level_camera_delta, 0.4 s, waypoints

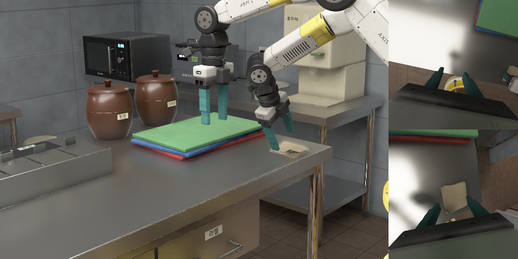R 265 501 1678, 32 89 33, 63 -46 63, 76. L 45 375 1457, 0 100 0, 71 0 71, 56. Camera 1415, -1 27 96, 100 2 0

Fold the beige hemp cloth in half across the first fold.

R491405513461500538504 L501500501500500500500
